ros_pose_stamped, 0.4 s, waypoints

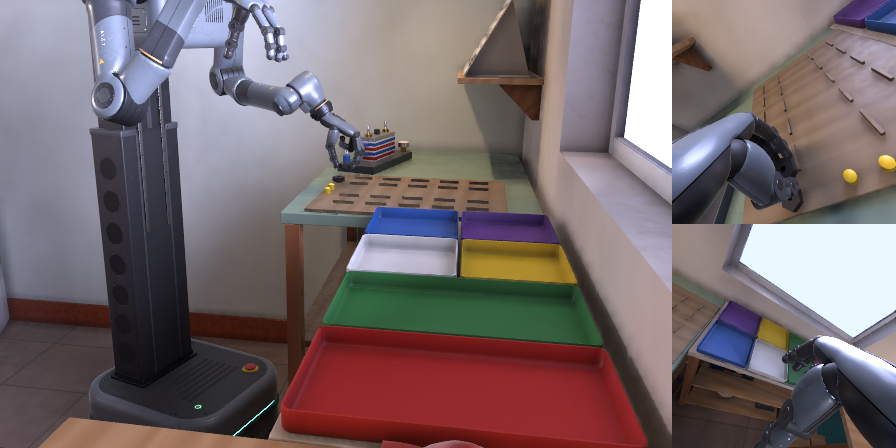R 454 -247 1162, 0 0 -100, 100 0 0, 96, tips 17 -13 122, 29 106 123, 6 107 125, -18 107 121. L 394 232 867, -1 -1 -100, -89 -46 1, 24, tips 17 -28 123, 25 -67 124, 6 -68 124, -13 -42 56. Base. Camera 1195 -1297 1198, -46 85 -28, 88 48 0
right_pose: {position: {x: 0.4535, y: -0.2466, z: 1.1619}, orientation: {x: 0.707, y: 0.707, z: 0.000, w: 0.000}}
right_gripper: {position: 0.0960}
right_thumb: {thumb_x: 0.0168, thumb_y: -0.0126, thumb_z: 0.1220}
right_index: {index_x: 0.0291, index_y: 0.1060, index_z: 0.1235}
right_middle: {middle_x: 0.0056, middle_y: 0.1069, middle_z: 0.1246}
right_ring: {ring_x: -0.0180, ring_y: 0.1068, ring_z: 0.1211}
left_pose: {position: {x: 0.3940, y: 0.2323, z: 0.8667}, orientation: {x: 0.855, y: -0.519, z: 0.000, w: 0.004}}
left_gripper: {position: 0.0238}
left_thumb: {thumb_x: 0.0170, thumb_y: -0.0276, thumb_z: 0.1233}
left_index: {index_x: 0.0254, index_y: -0.0673, index_z: 0.1242}
left_middle: {middle_x: 0.0056, middle_y: -0.0684, middle_z: 0.1242}
left_ring: {ring_x: -0.0135, ring_y: -0.0420, ring_z: 0.0563}
base: {forward: 0.0000, left: 0.0000, turn_left: 0.000}

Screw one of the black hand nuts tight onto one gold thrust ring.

right_pose: {position: {x: 0.4535, y: -0.2466, z: 1.1616}, orientation: {x: 0.707, y: 0.707, z: 0.000, w: 0.000}}
left_pose: {position: {x: 0.4133, y: 0.2988, z: 0.8871}, orientation: {x: 0.948, y: -0.318, z: -0.005, w: 0.010}}
left_gripper: {position: 0.0096}
left_thumb: {thumb_x: 0.0201, thumb_y: -0.0511, thumb_z: 0.1158}
left_index: {index_x: 0.0245, index_y: -0.0554, index_z: 0.1204}
left_middle: {middle_x: 0.0056, middle_y: -0.0564, middle_z: 0.1191}
left_ring: {ring_x: -0.0133, ring_y: -0.0420, ring_z: 0.0562}
base: {forward: 0.0000, left: 0.0001, turn_left: 0.000}
